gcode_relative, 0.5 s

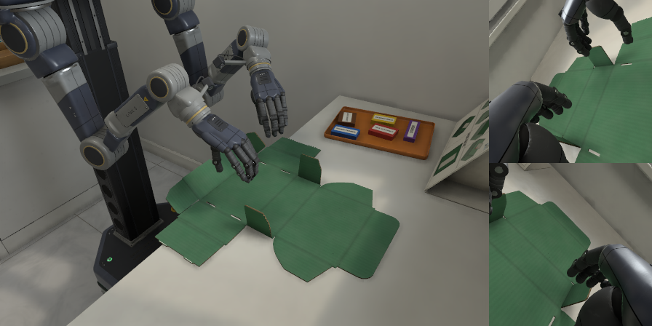R 521 -73 112, 13 1 -99, 97 19 13, 70, tips 15 4 125, 21 89 125, 4 89 126, -12 90 122, -28 92 108. L 484 105 129, 20 -8 -98, -71 68 -20, 90, tips 15 6 124, 21 -99 125, 4 -99 125, -12 -100 122, -27 -96 106. Base. Camera 929 -551 565, -51 64 -57, 80 60 -4

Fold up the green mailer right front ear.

T1 G91 G1 X-60.2 Y-39.8 Z4.7 A1.3 B-7.1 C-5.2 S70.2
T2 G91 G1 X9.7 Y-13.3 Z-5.8 A3.0 B4.9 C-18.2 S90.0
